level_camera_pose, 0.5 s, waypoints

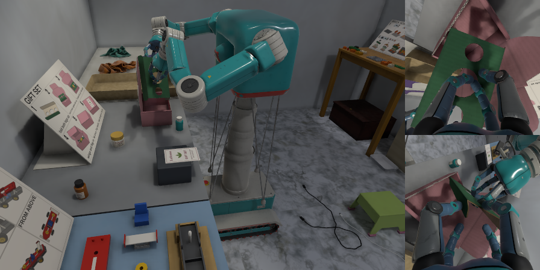R -204 357 1184, -1 60 -80, -83 -45 -33, 55, tips 0 -32 121, 31 0 123, 0 36 123, -33 0 123. L -197 406 1096, -42 86 29, 8 35 -93, 59, tips 0 24 125, 7 0 122, 0 -49 111, -4 0 122. Base. Camera 1365, 1 54 84, 100 -3 0
R449589546499560420417455467055t500500500i500500500m500500500r500500500 L451602524458586529508535407059t500500500i500500500m500500500r500500500 B500500500

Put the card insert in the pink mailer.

R448590546497559419422448464041t500504499i495500499r499500499 L450603524449582526509536407058i497500498r501500499
